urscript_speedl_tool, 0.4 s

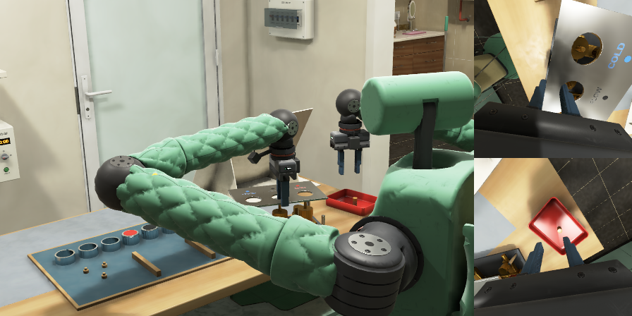R 326 616 1875, 0 100 0, 98 0 19, 40. L 106 618 1637, 1 100 0, -20 0 98, 27. Camera 737, -1 29 96, 100 3 0

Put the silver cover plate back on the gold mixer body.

speedl(in_tool([0.000, 0.000, 0.000, 0.00, 0.00, 0.00]), a=5) # right
rq_move(163) # right
speedl(in_tool([-0.001, 0.002, 0.019, 0.00, 0.00, 0.00]), a=5) # left
rq_move(214) # left
